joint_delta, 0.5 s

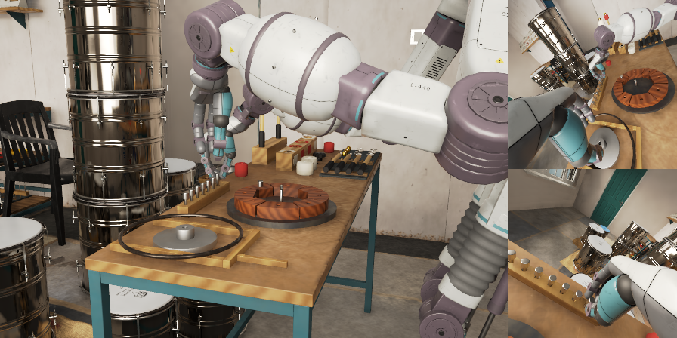R joints 37 12 -41 96 1 -78 42, 686 20 67, 0 0 -100, 100 2 0, 4, tips 22 44 153, 34 70 155, 9 66 154. L joints 10 47 10 115 73 -81 -35, 520 401 215, 0 0 -100, -64 76 0, 50, tips 21 -23 153, 29 -93 154, 6 -93 154. Torso joints 540. Camera 103 1283 390, 34 -91 -22, -94 -35 1

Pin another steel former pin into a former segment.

R508500508537508457492496t501508498i499494498m500498499 L500500500500500500500501t500500500i500501500m500500500
